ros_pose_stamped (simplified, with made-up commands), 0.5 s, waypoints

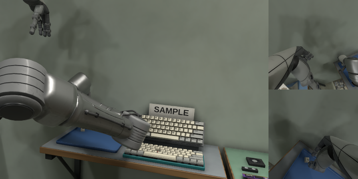R 694 -227 41, 0 0 -100, 99 -14 0, 10, tips 16 33 134, 16 70 136, 7 47 81, -11 44 72. L 584 -68 441, 0 0 -100, -100 0 0, 104, tips 9 10 133, 25 -112 135, 6 -113 135, -11 -113 131. Base. Camera -398 -496 407, 98 4 -17, 5 -100 6
right_pose: {position: {x: 0.6941, y: -0.2270, z: 0.0415}, orientation: {x: -0.754, y: -0.657, z: -0.001, w: 0.001}}
right_gripper: {position: 0.0096}
right_thumb: {thumb_x: 0.0156, thumb_y: 0.0326, thumb_z: 0.1342}
right_index: {index_x: 0.0161, index_y: 0.0696, index_z: 0.1359}
right_middle: {middle_x: 0.0069, middle_y: 0.0472, middle_z: 0.0806}
right_ring: {ring_x: -0.0109, ring_y: 0.0438, ring_z: 0.0716}
left_pose: {position: {x: 0.5837, y: -0.0677, z: 0.4414}, orientation: {x: -0.707, y: 0.707, z: 0.001, w: 0.000}}
left_gripper: {position: 0.1037}
left_thumb: {thumb_x: 0.0088, thumb_y: 0.0099, thumb_z: 0.1331}
left_index: {index_x: 0.0249, index_y: -0.1125, index_z: 0.1348}
left_middle: {middle_x: 0.0065, middle_y: -0.1126, middle_z: 0.1353}
left_ring: {ring_x: -0.0114, ring_y: -0.1132, ring_z: 0.1313}
base: {forward: 0.0000, left: 0.0000, turn_left: 0.000}

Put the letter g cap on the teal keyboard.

right_pose: {position: {x: 0.6959, y: -0.2229, z: 0.0375}, orientation: {x: -0.682, y: -0.732, z: 0.000, w: 0.002}}
right_gripper: {position: 0.0103}
right_thumb: {thumb_x: 0.0152, thumb_y: 0.0320, thumb_z: 0.1341}
right_index: {index_x: 0.0159, index_y: 0.0691, index_z: 0.1352}
right_middle: {middle_x: 0.0069, middle_y: 0.0470, middle_z: 0.0806}
right_ring: {ring_x: -0.0109, ring_y: 0.0439, ring_z: 0.0717}
left_pose: {position: {x: 0.5840, y: -0.0676, z: 0.4414}, orientation: {x: -0.707, y: 0.707, z: 0.001, w: 0.000}}
base: {forward: -0.0004, left: 0.0003, turn_left: 0.000}
